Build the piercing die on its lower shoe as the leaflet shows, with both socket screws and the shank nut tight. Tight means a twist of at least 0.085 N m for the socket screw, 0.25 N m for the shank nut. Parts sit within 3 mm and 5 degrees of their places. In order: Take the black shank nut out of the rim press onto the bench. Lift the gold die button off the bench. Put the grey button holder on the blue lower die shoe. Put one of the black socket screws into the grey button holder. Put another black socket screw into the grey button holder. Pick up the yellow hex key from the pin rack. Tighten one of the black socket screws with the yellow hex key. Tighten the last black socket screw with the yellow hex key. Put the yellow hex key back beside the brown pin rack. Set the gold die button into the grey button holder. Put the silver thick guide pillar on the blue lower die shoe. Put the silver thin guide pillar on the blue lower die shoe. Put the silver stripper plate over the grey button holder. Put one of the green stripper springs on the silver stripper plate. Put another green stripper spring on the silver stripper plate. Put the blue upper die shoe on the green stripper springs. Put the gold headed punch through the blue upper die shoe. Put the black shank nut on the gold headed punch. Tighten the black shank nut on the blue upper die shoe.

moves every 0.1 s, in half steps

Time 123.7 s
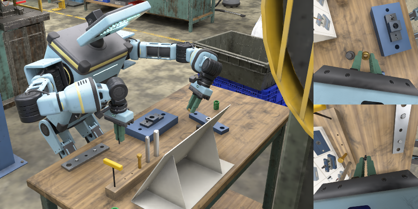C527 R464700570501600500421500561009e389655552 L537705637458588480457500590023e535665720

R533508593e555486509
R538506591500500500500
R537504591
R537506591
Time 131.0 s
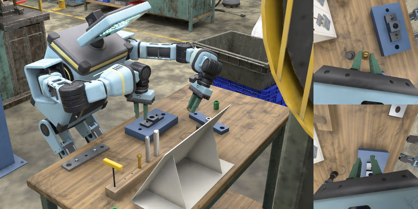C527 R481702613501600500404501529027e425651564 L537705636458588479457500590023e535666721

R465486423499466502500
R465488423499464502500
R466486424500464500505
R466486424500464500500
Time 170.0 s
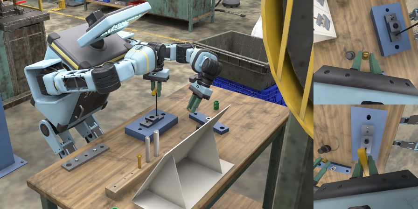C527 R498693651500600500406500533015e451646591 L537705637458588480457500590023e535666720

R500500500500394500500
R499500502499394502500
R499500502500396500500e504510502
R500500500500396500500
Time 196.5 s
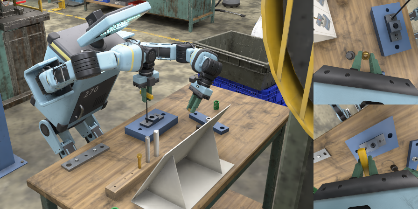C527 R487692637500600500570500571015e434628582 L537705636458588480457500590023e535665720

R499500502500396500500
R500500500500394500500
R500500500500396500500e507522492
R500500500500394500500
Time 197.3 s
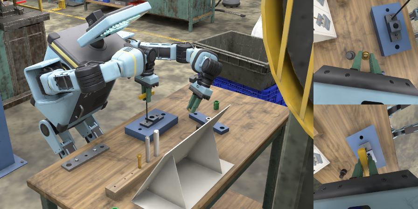C527 R487693637500600500426500567015e438639578 L537705636458588480457500590023e535665720

R500498500500394500500
R500498500500394500500
R500502500500394500500e506522496
R500500500500396500500
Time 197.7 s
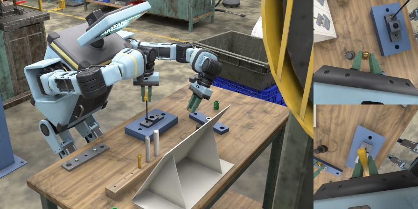C527 R488692637500600500400500493015e439643578 L537705637458588480457500590023e535665721

R499500502500396500500
R500502500500394500500
R500500500500394500500e504516500
R500500500500394500500
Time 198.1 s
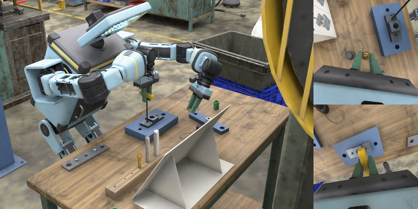C527 R488693637500600500435500424015e440648577 L537705637458588480457500590023e535666720

R500498500500394500500
R500498500500394500500e504514500
R500502500500394500500
R500500500498394499500
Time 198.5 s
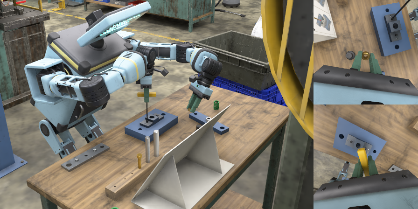C527 R488692637500600500511500401015e441651577 L537705637458588480457500590023e535665721

R499502502498398499500
R499500502500416500500
R500500500499440502500
R500502500500468500500
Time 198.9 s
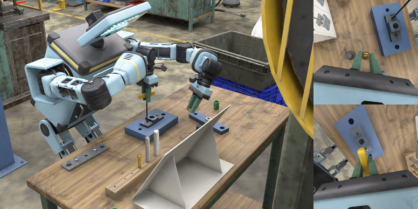C527 R488692638500600500562500422015e442655577 L537705637458588480457500590023e535665720

R500506500e498496499
R500508500
R500508500
R500508500
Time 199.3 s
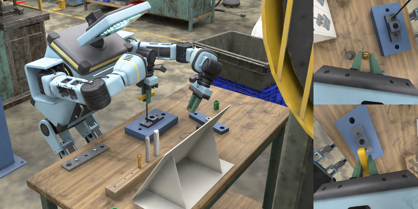C527 R488694638500600500563500423015e442655577 L537705637458588480457500590023e535665721

R500504500
hold
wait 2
R500502500500526500500
R500502500500556500500
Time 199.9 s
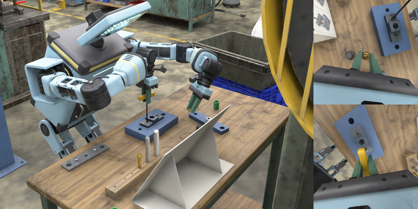C527 R488694638500600500557500418015e442655577 L537705637458588480457500590023e535665720

R500502500500582500500
R500502500500598500500
R500502500500604500500e496484498
R500502500500606500500
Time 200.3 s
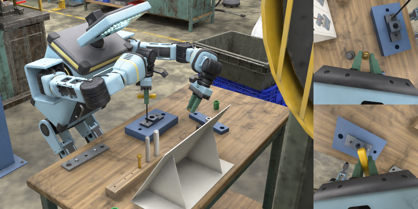C527 R488694638500600500491500400015e441652577 L537705637458588480457500590023e535665720

R501502498500606500500
R501502498500606500500e494480500
R500502500500606500500
R500502500500604500500
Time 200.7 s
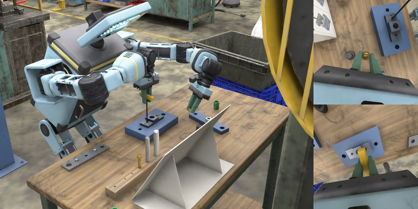C527 R488694637500600500422500438015e440648577 L537705637458588480457500590023e535666720

R500502500500604500500
R501502498500606500500e493478501
R501502498500606500500
R501502498500606500500
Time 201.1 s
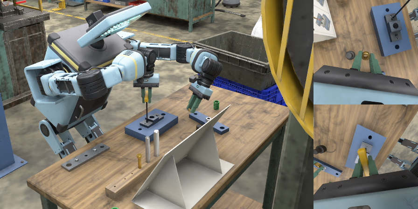C527 R488694637500600501401500514015e439644577 L537705637458588480457500590023e535666720

R500502500498604499500
R500502500498604499500e494474504
R500502500500606500500
R501502498500606500500
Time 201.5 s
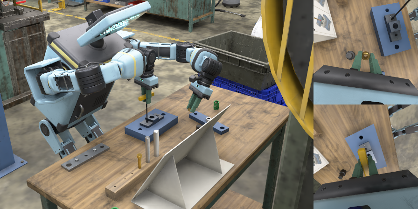C527 R487694637501600500441500581015e438639578 L537704637458588479457500590023e535665721

R501502498500606500500e493474508
R500502500500606500500
R500502500497606501500
R500502500497604501500
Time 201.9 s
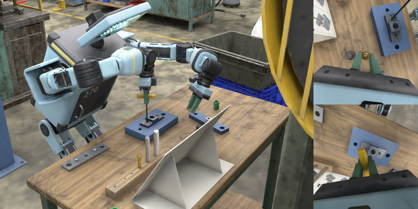C527 R487694637500600500518500598015e436634580 L537705637458588480457500590023e535666720

R500500500500604500500e491470511
R499500497500606500500
R500500500500604500500
R500500500499602502500
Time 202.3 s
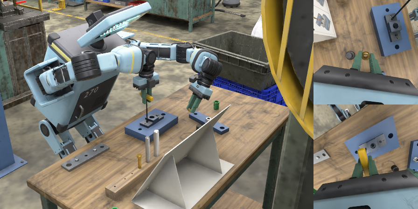C527 R487694637500600500583500555015e434628582 L537705637458588480457500590023e535666720

R500500500497584501500
R500500500498560499500
R500496500500532500500
R500494500
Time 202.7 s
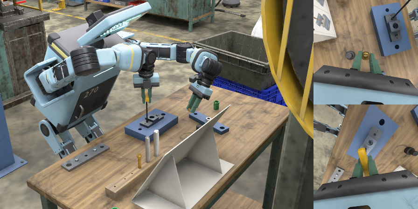C527 R487694638500600500599500511015e434624584 L537705637458588480457500590023e535666721

R500490500
R500488500500494500500
R500492500500472500500e500498500
R501498498500446500500
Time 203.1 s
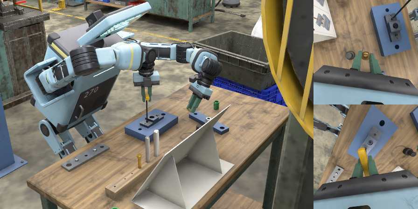C527 R487692638500600500598500520015e433624584 L537705637458588480457500590023e535665721

R501502498500422500500
R500502500500404500500
R500500500500396500500
R499500502500394500500
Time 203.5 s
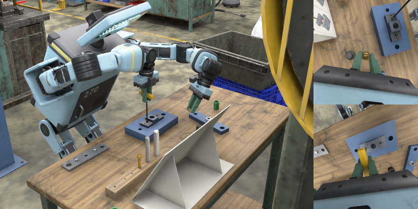C527 R487693637500600500563500578015e435630581 L537705637458588480457500590023e535665721

R500500500500396500500e507522492
R500500500500396500500
R500500500500394500500
R500500500500394500500
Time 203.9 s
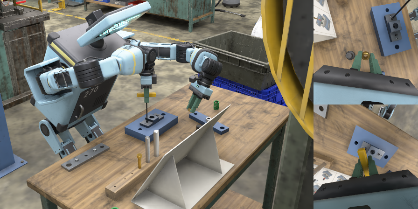C527 R487693637500600500488500599015e437636579 L537705637458588480457500590023e535665721

R500500500500394500500
R500500500500394500500e504520495
R498500499500394500500
R498500499500396500500
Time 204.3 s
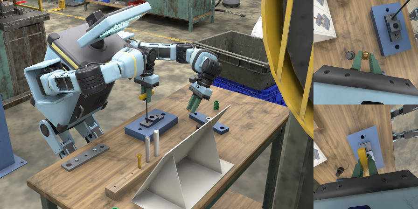C527 R487693637500600500420500560015e438641578 L537705637458588480457500590023e535666720

R500498500500394500500
R500500500500394500500e505518498
R502500501500396500500
R499500502500396500500
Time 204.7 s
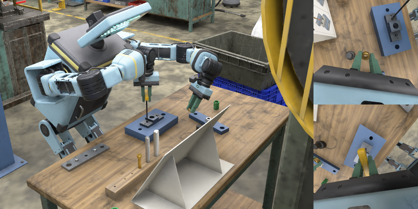C527 R488693637501600500401501483015e440646577 L537705637458588480457500590023e535666720

R500500500500394500500
R500500500500394500500e504514500
R500500500499394502500
R500500500499396502500
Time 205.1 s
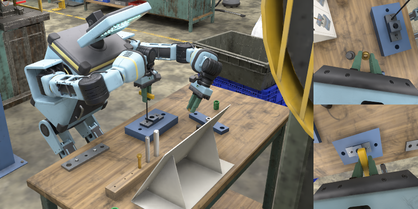C527 R488692637500600500436500423015e441650577 L537705637458588480457500590023e535666721

R500502500500396500500
R500500500500394500500e503512499
R500500500500394500500e497488501
R500500500500400500500e497486501
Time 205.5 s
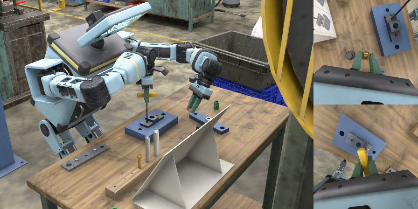C527 R488693637500600500521500402015e441652577 L537705637458588480457500590023e535665720

R500500500500418500500
R500502500500440500500
R500502500500468500500
R499506502500490500500
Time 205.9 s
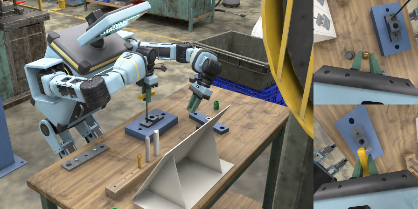C527 R488693638500600500562500422015e442653577 L537705637458588480457500590023e535665720

R499508502
R500508500
R500506500500500500500
R500504500
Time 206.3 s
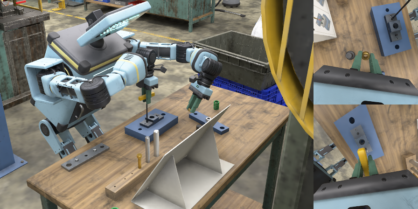C527 R488694638500600500563500423015e442654577 L537705637458588480457500590023e535665721

hold
hold
hold
R500502500500526500500
R500502500500556500500
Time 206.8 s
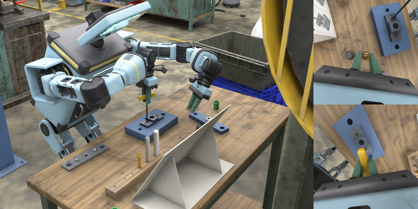C527 R488694638500600500557500418015e442653577 L537705637458588480457500590023e535665721

R500502500500582500500e496484498
R500502500500598500500
R500502500500606500500
R501502498500606500500e494482500
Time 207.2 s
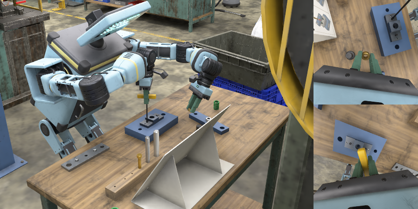C527 R488695638500600500481500402015e441650577 L537705637458588480457500590023e535665721

R501502498500606500500
R500502500500606500500
R500502500500606500500e495478502
R500502500500604500500
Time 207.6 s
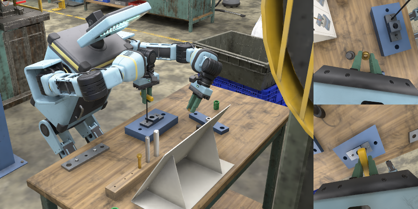C527 R488695637500600500416500446015e440646577 L537704637458588479457500590023e535666721

R500502500500604500500
R500502500500606500500
R500502500500606500500e492476503
R500502500500606500500
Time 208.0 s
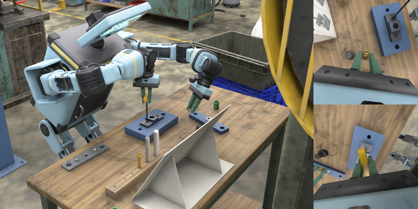C527 R488695637500600500403500523015e438641578 L537705637458588480457500590023e535666720

R500502500500606500500
R500502500500606500500e493474506
R500502500500606500500
R500502500500604500500
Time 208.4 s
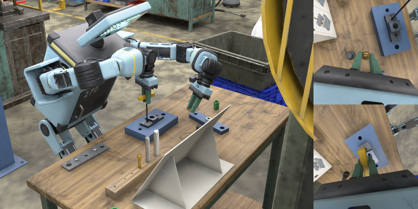C527 R487695637500600500450500586015e437636579 L537705637458588480457500590023e535665721

R500502500500604500500
R500502500499606502500e493470512
R500500500499606502500
R500500500498604499500
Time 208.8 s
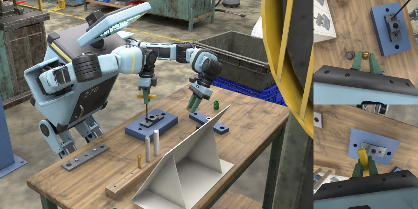C527 R487695637500600500528500596015e435630581 L537705637458588480457500590023e535666720

R500500500498604499500
R500500500500606500500e492466519
R500500500500606500500
R500500500498600499500
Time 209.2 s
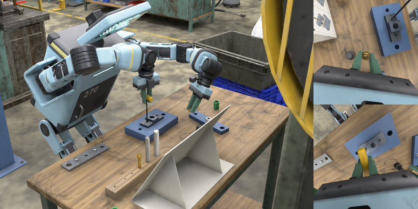C527 R487695638500600500583500555015e433623585 L537705637458588480457500590023e535665720

R500500500499582502500e500492506
R501500498500560500500
R501496498500532500500e499502497
R500492500
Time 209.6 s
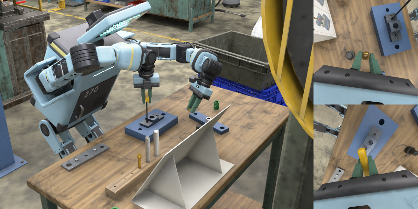C527 R487695638500600500599500512015e433622585 L537705637458588480457500590023e535665720

R500490500
R500490500500494500500
R500494500500472500500
R500498500500446500500
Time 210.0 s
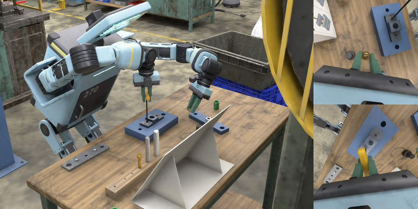C527 R487693638500600500597500526015e433622585 L537705637458588480457500590023e535665720

R500500500500422500500
R500500500500404500500
R500500500500398500500e507526488
R500500500500396500500
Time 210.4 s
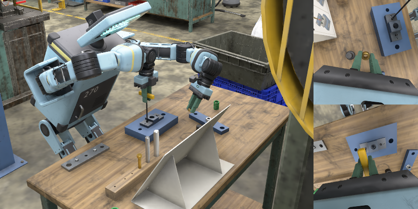C527 R487693637500600500555500584015e435628582 L537705637458588480457500590023e535665721

R500500500500394500500
R500500500500394500500
R500502500500396500500e507524492
R500500500500396500500
